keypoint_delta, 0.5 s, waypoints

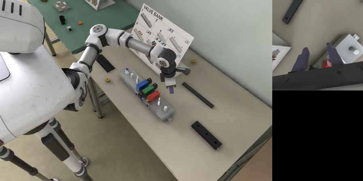R 182 833 635, 22 98 2, 2 1 -100, 44. Base. Camera 937, 0 80 60, 100 0 0

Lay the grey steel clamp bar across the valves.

R620528531541496452472495470 B500500500
